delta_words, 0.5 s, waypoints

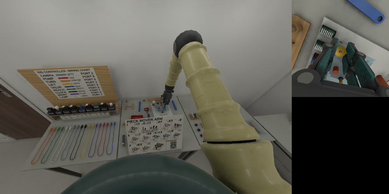R 216 783 698, 0 100 0, 34 0 -94, 22. Base. Head -5 45. Camera 854, 0 71 71, 100 0 0

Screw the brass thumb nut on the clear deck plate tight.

R left 1 cw 32 close 22 B500500500
